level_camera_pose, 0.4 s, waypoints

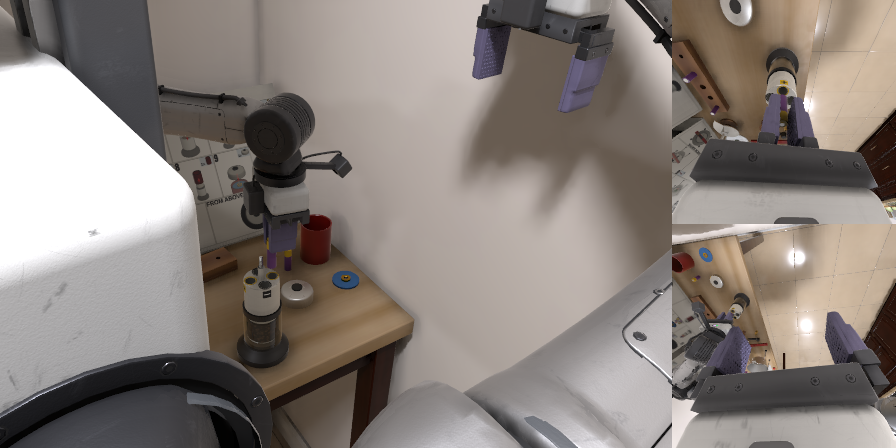R 202 184 555, 0 100 0, 61 0 -79, 94. L -57 478 684, -1 100 0, 39 0 -92, 13. Base. Camera 692, 3 55 84, 100 -5 0
R550546389500600500561500421094 L486619421499600500539500408013 B500500500

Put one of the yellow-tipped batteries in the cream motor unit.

L486622421499600500540500408000
